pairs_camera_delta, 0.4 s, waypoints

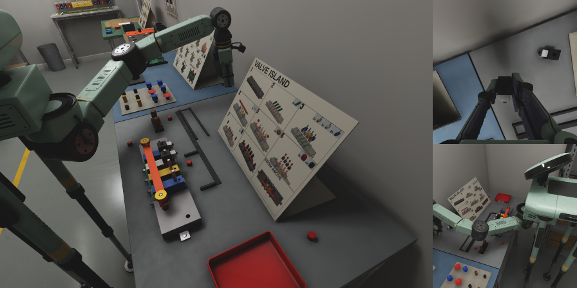R 53 -281 965, 16 72 67, 7 67 -74, 25. Base. Camera 517, -6 -77 -64

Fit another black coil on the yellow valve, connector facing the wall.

position x=-42 y=+39 z=-100 rotation rx=+3.1 ry=+24.4 rz=+26.0 grip=-4 | base forward=+0 left=+0 turn_left=+0.0
